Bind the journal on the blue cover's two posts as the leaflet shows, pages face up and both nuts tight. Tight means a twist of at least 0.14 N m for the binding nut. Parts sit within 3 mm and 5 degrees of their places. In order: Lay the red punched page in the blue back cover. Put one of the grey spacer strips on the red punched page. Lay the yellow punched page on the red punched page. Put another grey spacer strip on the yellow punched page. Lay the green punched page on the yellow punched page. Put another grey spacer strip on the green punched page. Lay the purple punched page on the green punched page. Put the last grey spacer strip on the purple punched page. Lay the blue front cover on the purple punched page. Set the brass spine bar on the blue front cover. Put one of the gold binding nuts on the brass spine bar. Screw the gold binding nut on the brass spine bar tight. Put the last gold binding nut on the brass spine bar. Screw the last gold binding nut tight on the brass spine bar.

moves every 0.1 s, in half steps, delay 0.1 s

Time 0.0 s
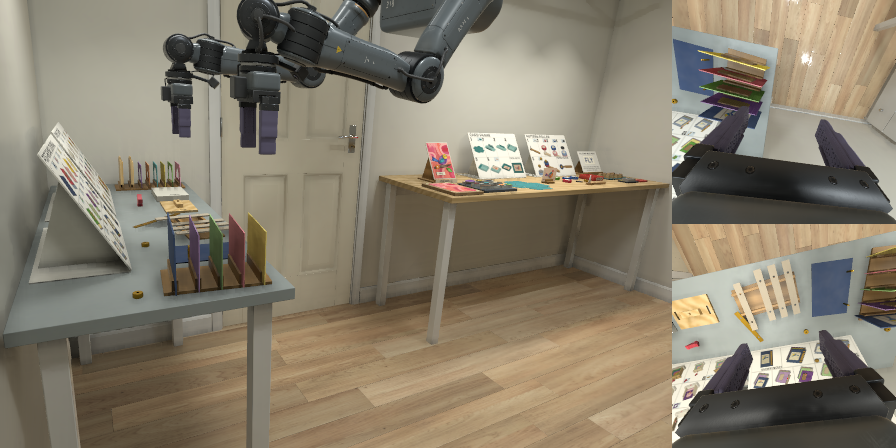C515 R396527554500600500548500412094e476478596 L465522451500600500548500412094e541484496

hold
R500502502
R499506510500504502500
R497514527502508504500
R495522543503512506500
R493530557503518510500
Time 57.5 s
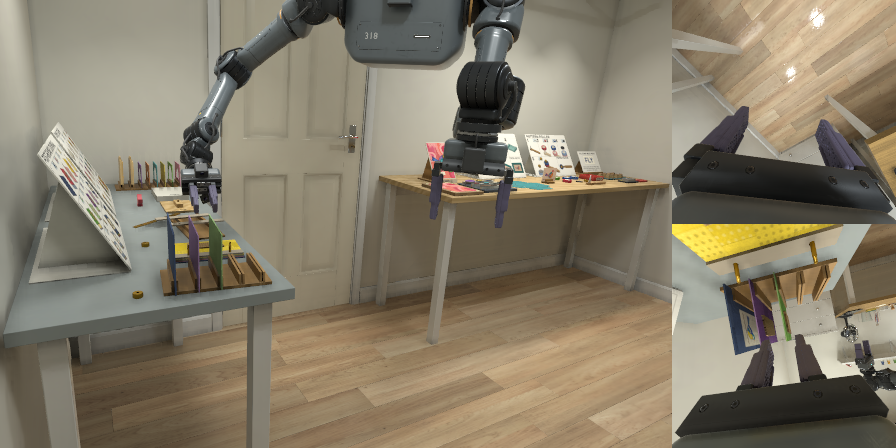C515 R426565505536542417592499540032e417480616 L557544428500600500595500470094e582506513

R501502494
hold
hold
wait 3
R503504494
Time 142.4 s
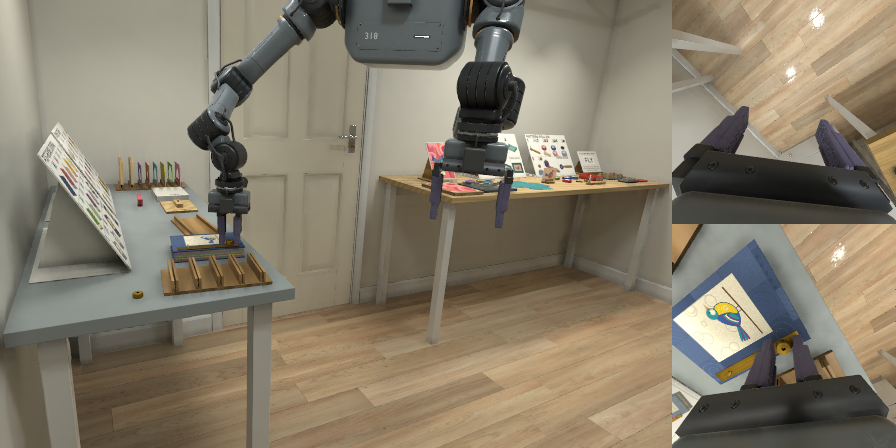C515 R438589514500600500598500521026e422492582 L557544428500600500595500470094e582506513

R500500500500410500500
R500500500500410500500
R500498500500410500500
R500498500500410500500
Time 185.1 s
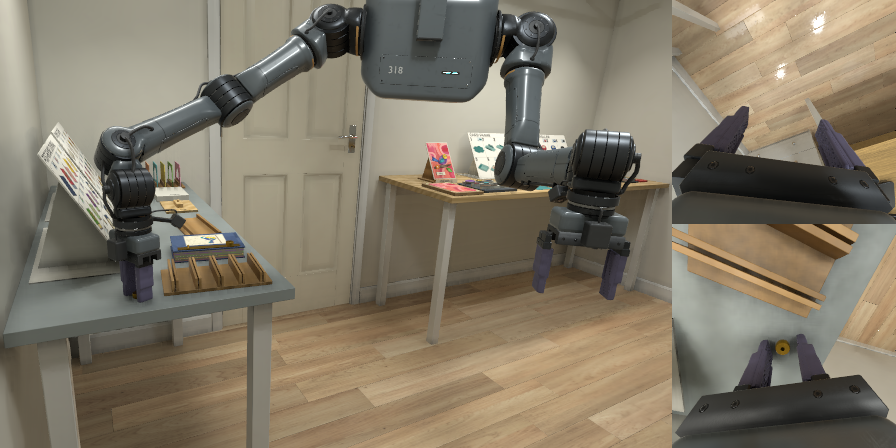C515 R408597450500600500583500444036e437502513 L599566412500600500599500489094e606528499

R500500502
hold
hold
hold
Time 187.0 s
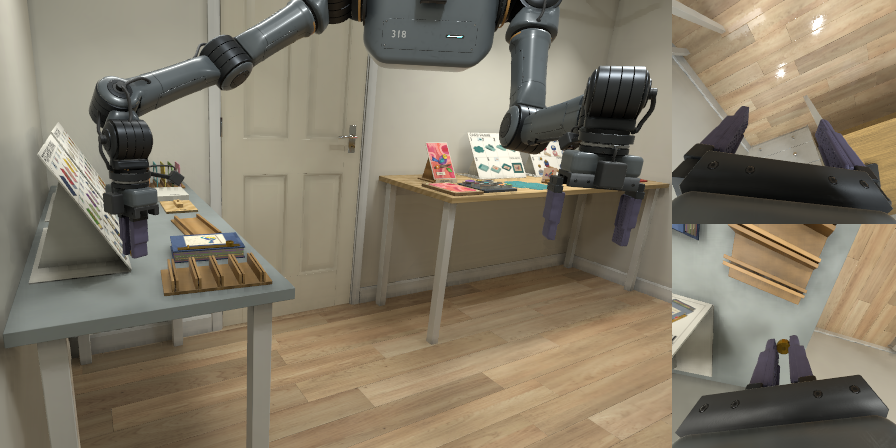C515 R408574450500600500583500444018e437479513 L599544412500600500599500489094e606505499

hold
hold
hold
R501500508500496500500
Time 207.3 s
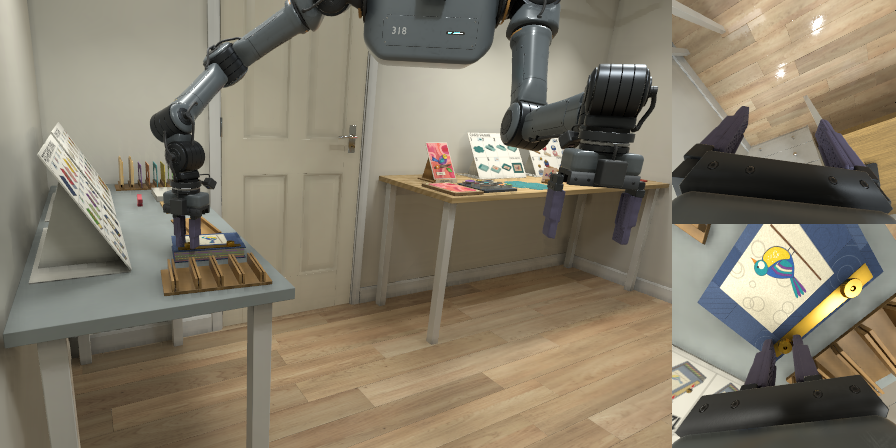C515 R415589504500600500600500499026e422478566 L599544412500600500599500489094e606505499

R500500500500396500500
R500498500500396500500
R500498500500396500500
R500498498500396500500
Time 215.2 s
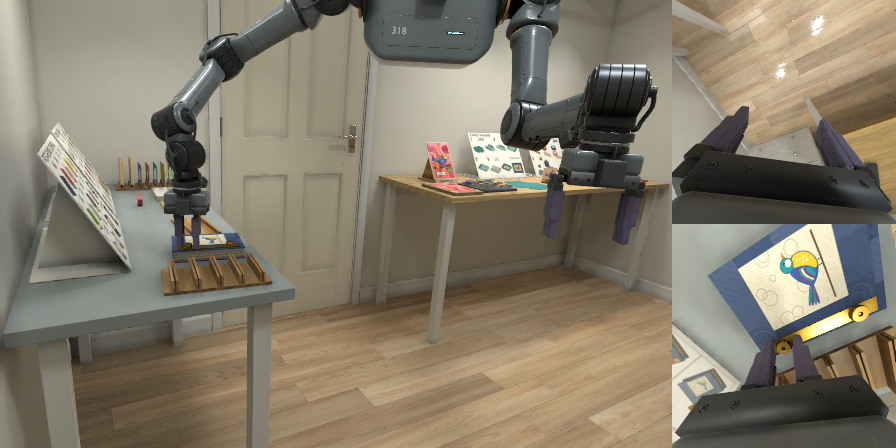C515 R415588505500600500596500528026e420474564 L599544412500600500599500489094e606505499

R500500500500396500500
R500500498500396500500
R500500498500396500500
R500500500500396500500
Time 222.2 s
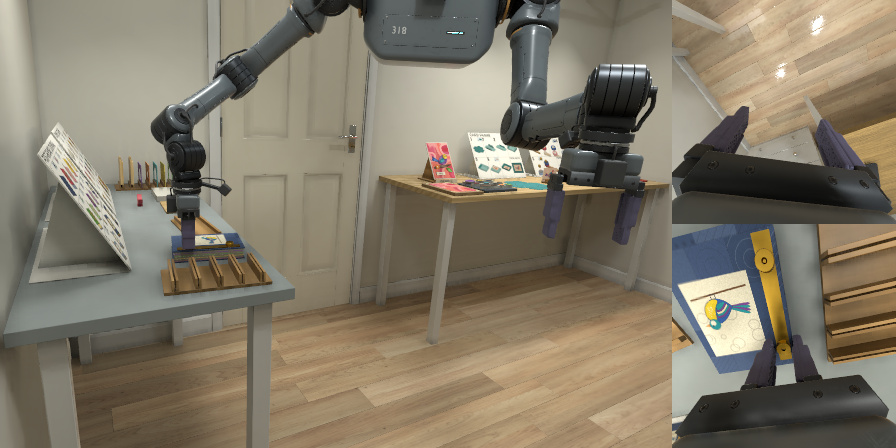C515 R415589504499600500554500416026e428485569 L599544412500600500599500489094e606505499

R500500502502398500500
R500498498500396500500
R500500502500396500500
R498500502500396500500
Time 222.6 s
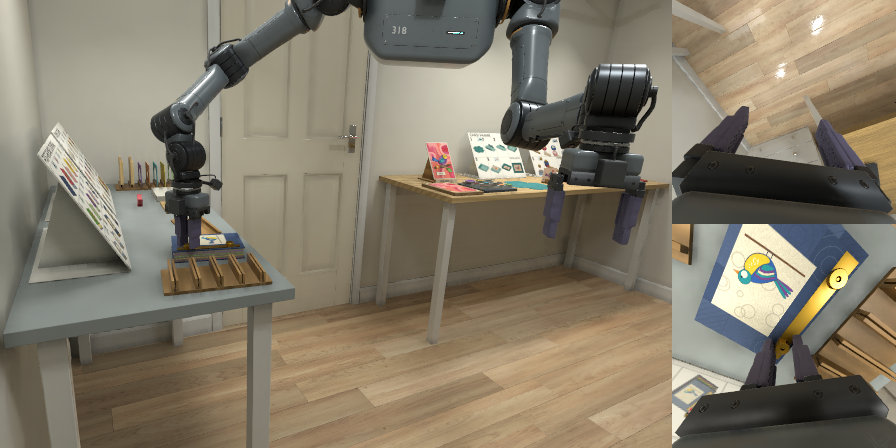C515 R415589504499600500598500479026e423478566 L599544412500600500599500489094e606505499

R498500500500396500500
R500498500500396500500
R500500500500396500500
R500500500500396500500
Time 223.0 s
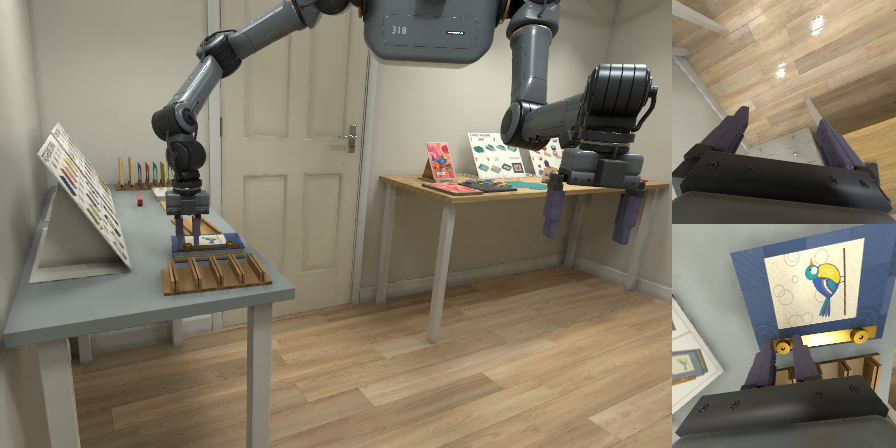C515 R415589504500600499583500556026e419473563 L599544412500600500599500489094e606505499

R500498500500396500500
R500498500500396500500
R498500500500398500500
R500500500500398500500
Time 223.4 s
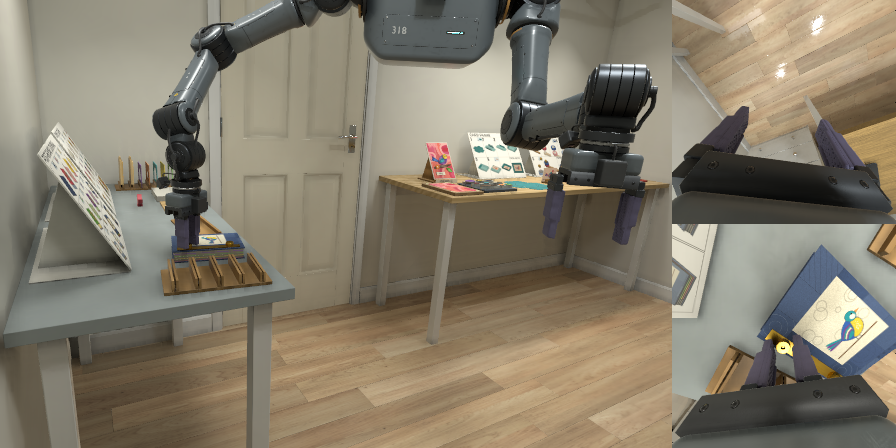C515 R415588504500600500519500598026e417469560 L599544412500600500599500489094e606505499

R498498500500396500500
R500500498500396500500
R500500498500396500500
R500500500500396500500
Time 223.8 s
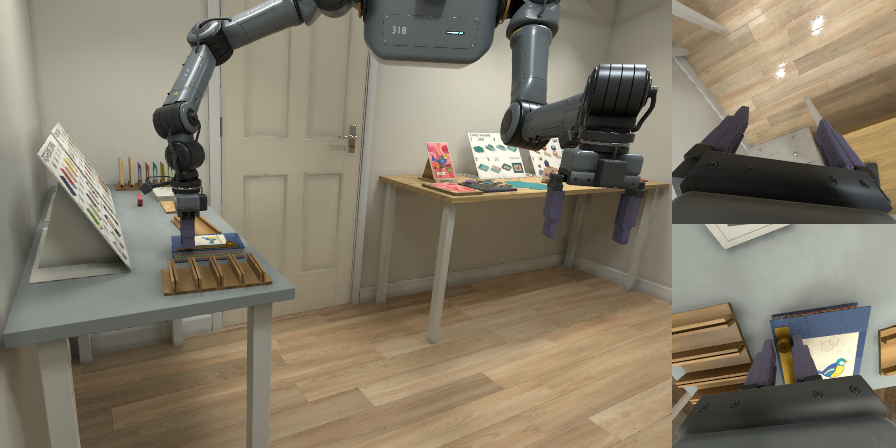C515 R415588504500600500443500582026e416466557 L599544412500600500599500489094e606505499

R500500502500396500500
R500500502500396500500
R500498500500396500500
R500498500500396500500
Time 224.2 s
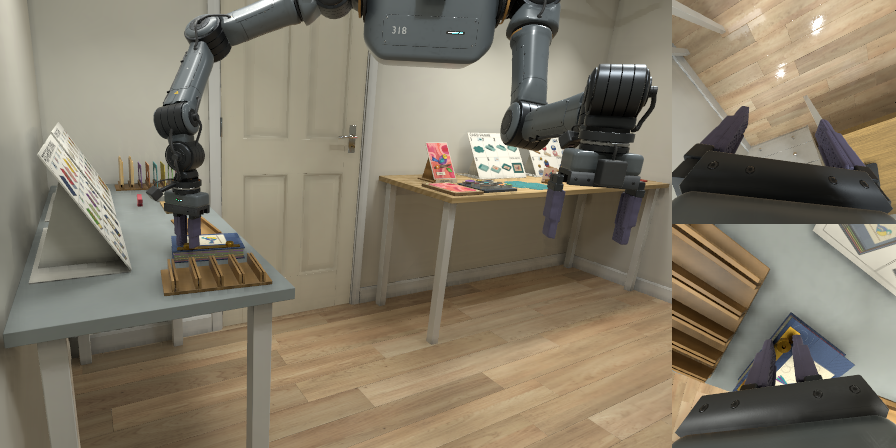C515 R415588504500600500401500517026e415464555 L599544412500600500599500489094e606505499

R500500500500396500500
R500500500500398500500
R500500500500398500500
R500500500500396500500
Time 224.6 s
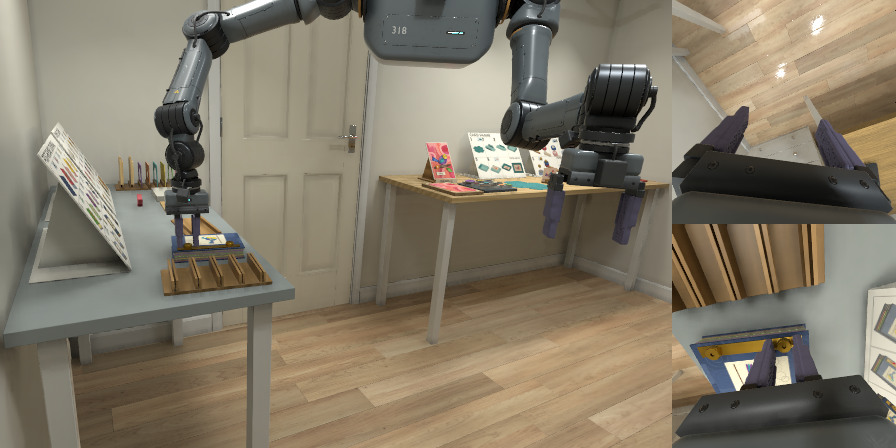C515 R415588504500600500419500442026e414462554 L599544412500600500599500489094e606505499

R500498500500402500500
R500498500500440500500
R500500500500480500500
hold
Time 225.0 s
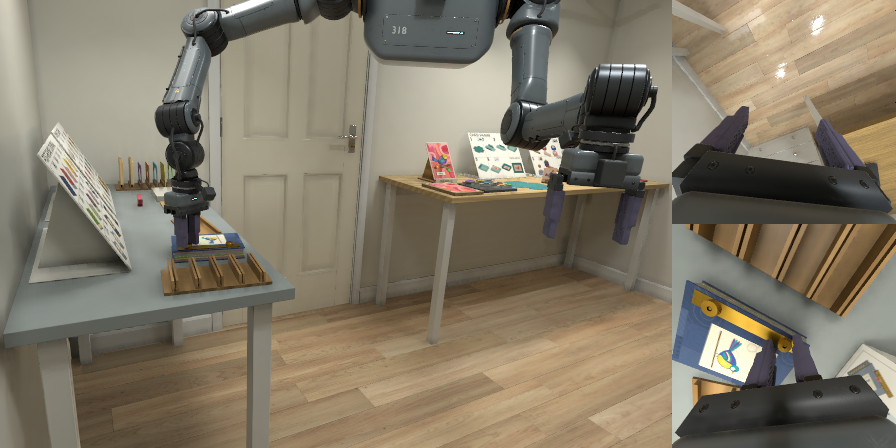C515 R415588504500600500454500411026e414461553 L599544412500600500599500489094e606505499

R500500500500500500474
R500500500
hold
hold
hold
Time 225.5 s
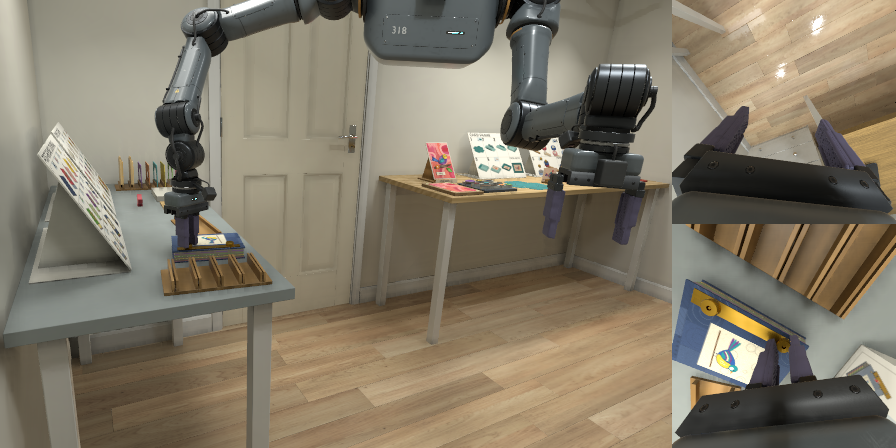C515 R415588504499600500454500411018e414461553 L599544412500600500599500489094e606505499

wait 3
R500502500500522500500
R500504500500560500500
R500506500500584500500
R500506500500592500500
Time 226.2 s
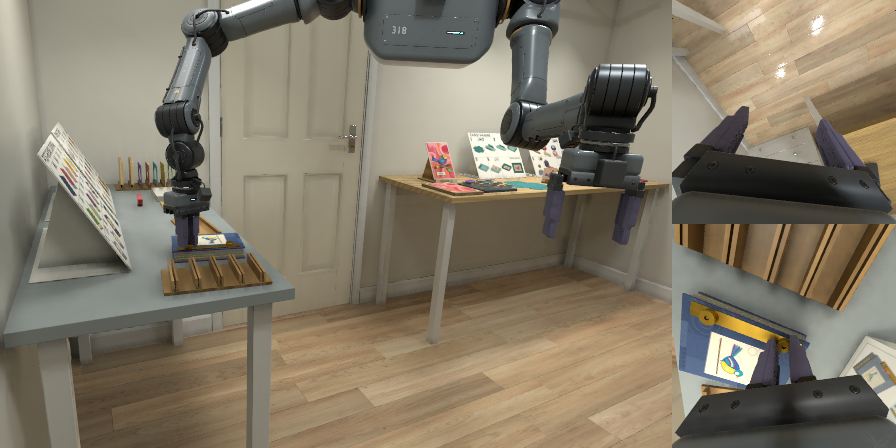C515 R415588504500600500430500428018e414462553 L599544412500600500599500489094e606505499

R500506500500594500500
R500506500500594500500
R500506500500592500500
R500506500500592500500
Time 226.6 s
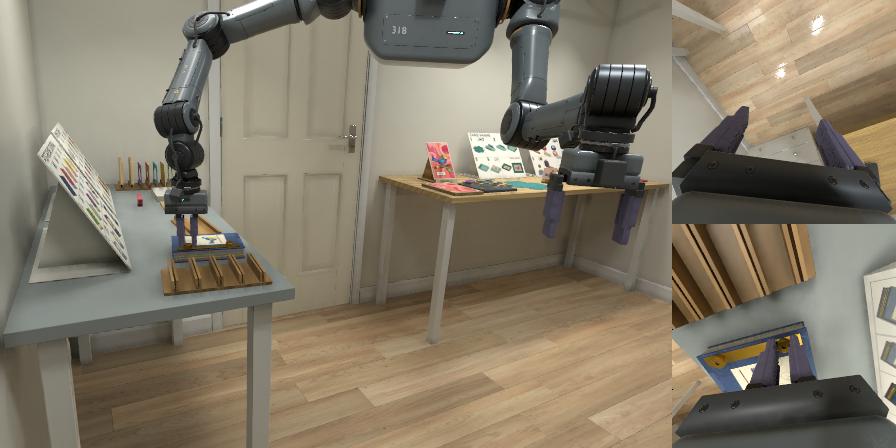C515 R415588504500600501400500490018e414464555 L599544412500600500599500489094e606505499

R500506500500594500500
R500506500500594500500
R500504500500594500500
R500506500500594502500
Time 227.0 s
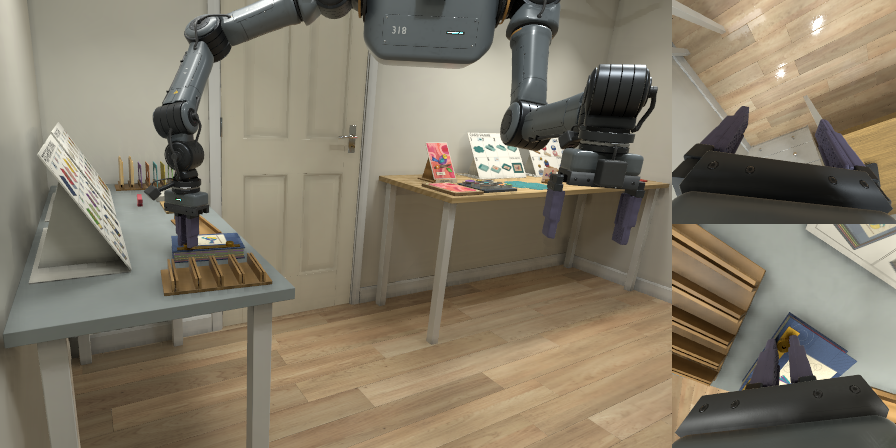C515 R415588504501600501418500557018e415465556 L599544412500600500599500489094e606505499

R500506500500594502500
R500506500500594500500
R500506500500592500500
R500506500500592500500
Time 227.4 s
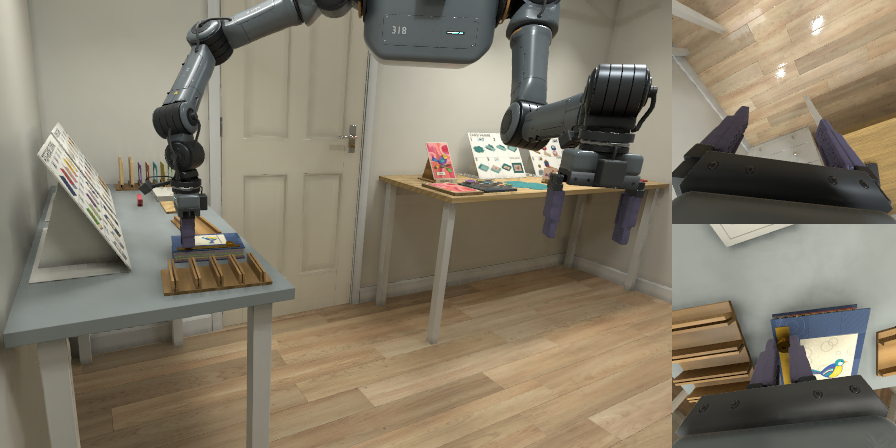C515 R415588504501600500474500597018e416467558 L599544412500600500599500489094e606505499

R500504500500594500500
R500506500500594502500
R500506500500594502500
R500506500500594500500
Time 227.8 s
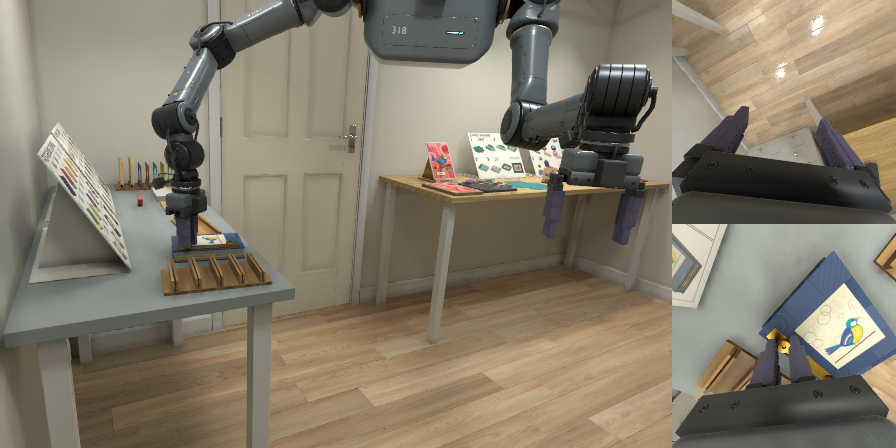C515 R415588504500600500543500590018e417470560 L599544412500600500599500489094e606505499

R500506502500594500500
R500506502500592500500
R500506502500592500500
R500506502500594500500
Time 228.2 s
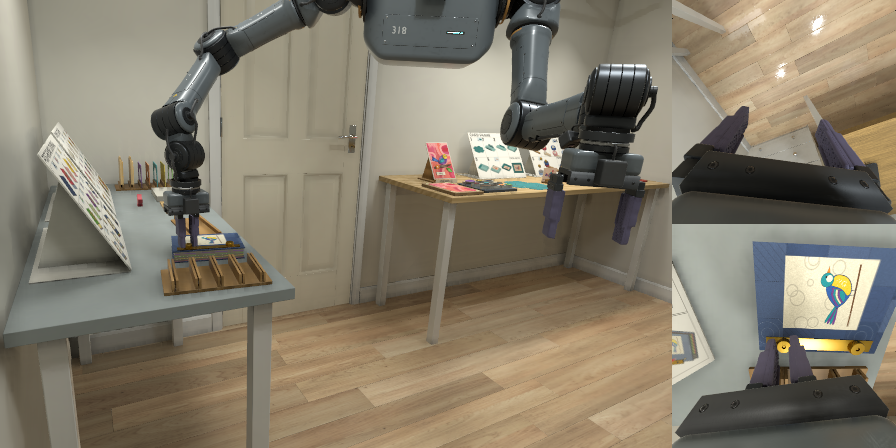C515 R415588504500600500591500541018e420474563 L599544412500600500599500489094e606505499

R500506502500594500500
R500506502500594500500
R500506502500594500500
R500506502500592500500
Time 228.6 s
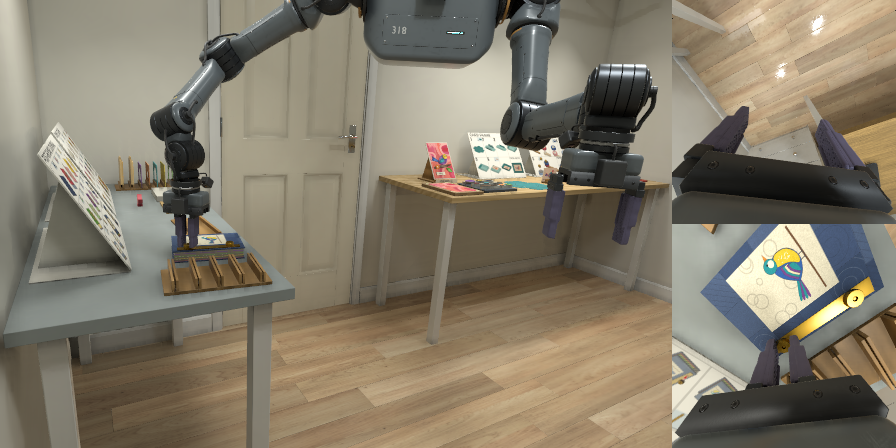C515 R415588504500600500596500472018e423478566 L599544412500600500599500489094e606505499

R500506502500590500500
R500506502500570500500
R500506502500546500500
R500506502500534500500
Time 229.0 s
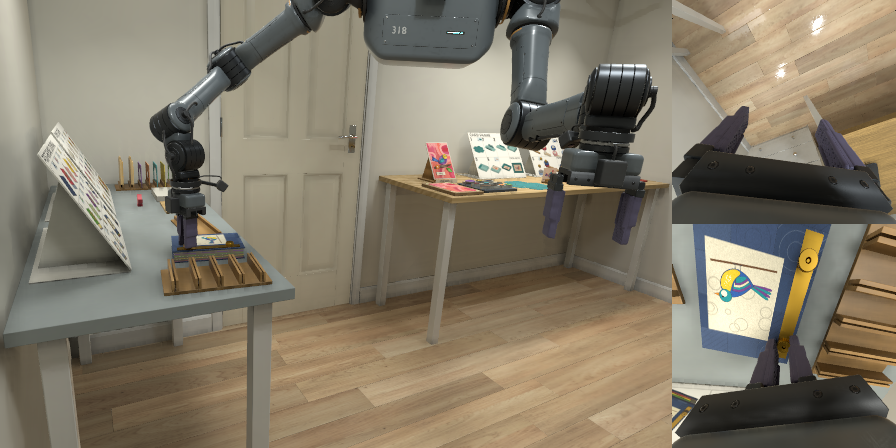C515 R415588504500600500565500424018e426483568 L599544412500600500599500489094e606505499

R502506502500530500500
R502506502500530500500
R502506502500530500500
R502506502500530500500
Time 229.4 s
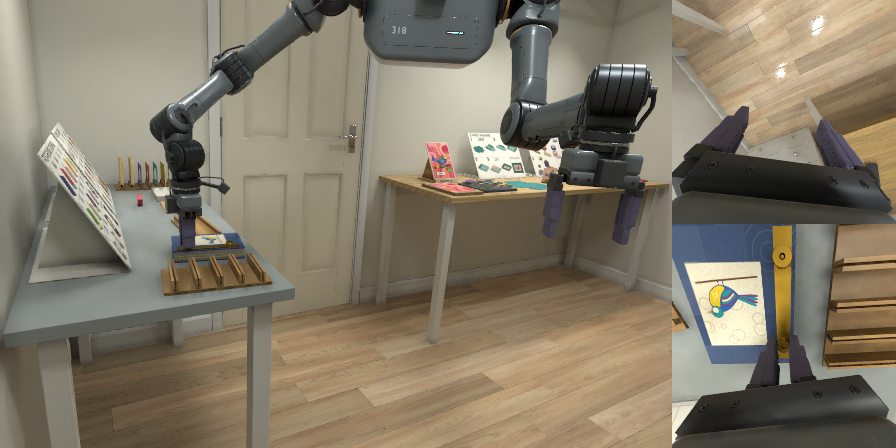C515 R415588504499600500546500411018e428485569 L598544412500600500599500489094e606505499

R502506502500530500500
R502508502500524500500
R502506502500516500500
R502506502500512500500
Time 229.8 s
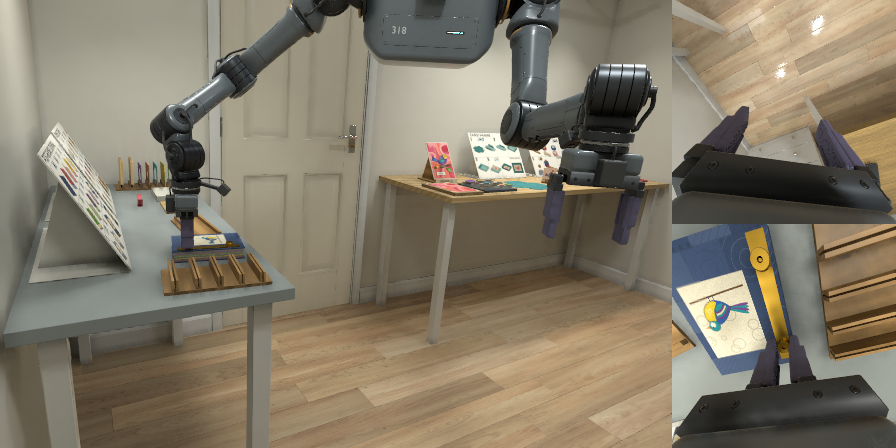C515 R415588504499600500529500404018e430487570 L598544412500600500599500489094e606505499

R502508502500510498500
R502508502500512498500
R502506502500512500500
R502506502500510500500
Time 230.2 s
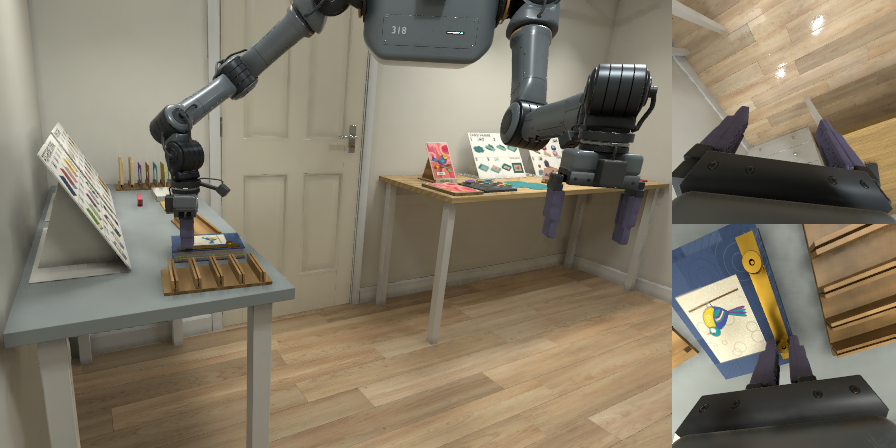C515 R415589504500600500521500402018e430487570 L598544412500600500599500489094e606505499

R502506502500510500500
R502506502500512500500
R502506502500512500500
R502508502500510500500
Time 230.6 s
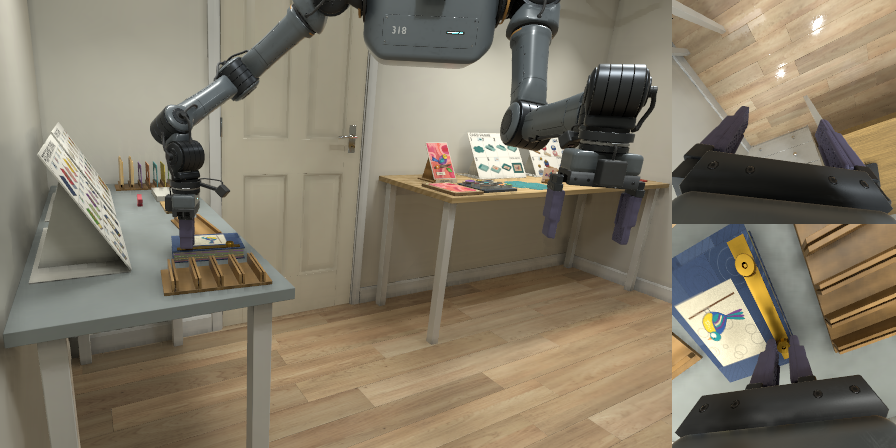C515 R415589504499600500514500401018e431488570 L599544412500600500599500489094e606505499

R502508502500510500500
R502506502500512500500
R502506502500512500500
R502506502500510500500
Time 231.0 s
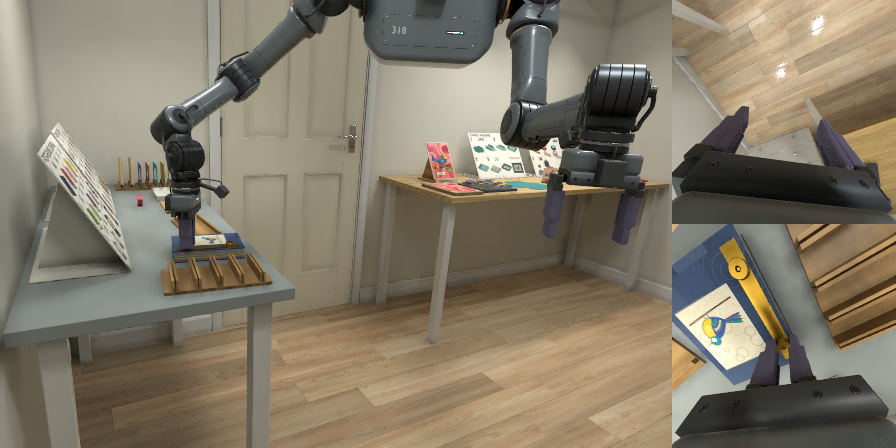C515 R415589504499600500507500400018e432489570 L599544412500600500599500489094e606505499

R502506502502512500500
R502506502502512498500
R502508502500512498500
R502506502500518500500
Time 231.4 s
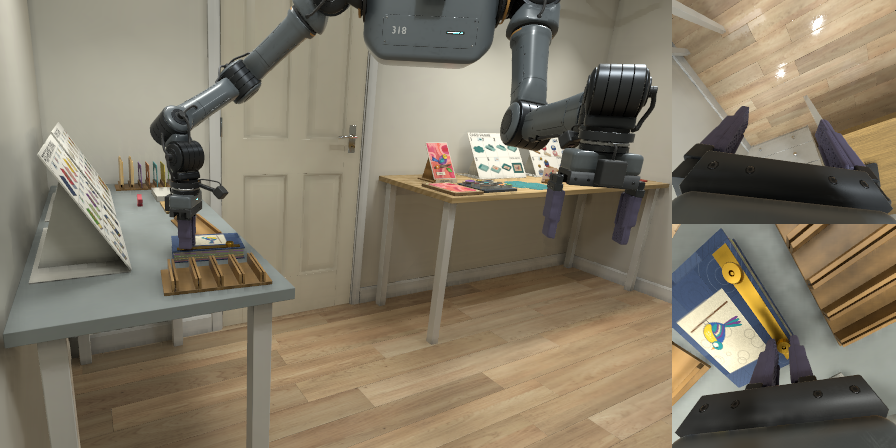C515 R415589504500600500499500400018e433490570 L598544412500600500599500489094e606505499

R502506502500524500500
R502506502500518500500
hold
hold
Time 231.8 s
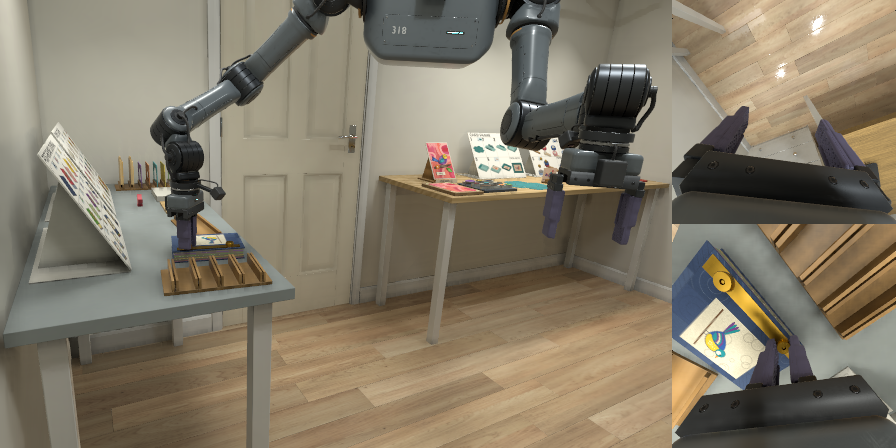C515 R415589504500600500486500401018e434491570 L599544412500600500599500489094e606505499

R500500500
hold
hold
hold
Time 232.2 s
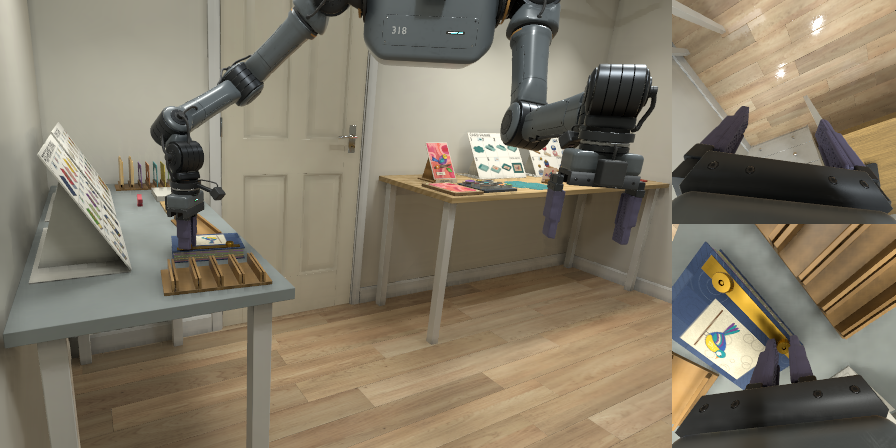C515 R415589504500600500486500401018e434491570 L599544412500600500599500489094e606505499

R500500500500500500515
R500500500500500500508
hold
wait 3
R500500500500498500500
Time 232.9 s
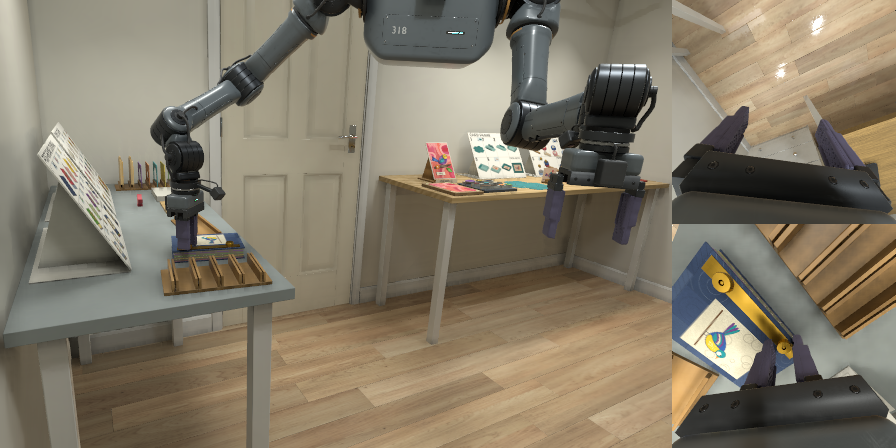C515 R415589504500600500486500401026e434491570 L599544412500600500599500489094e606505499

R502502500500468500500
R502504502500426500500
R500504500500404500500
R500502500500396500500
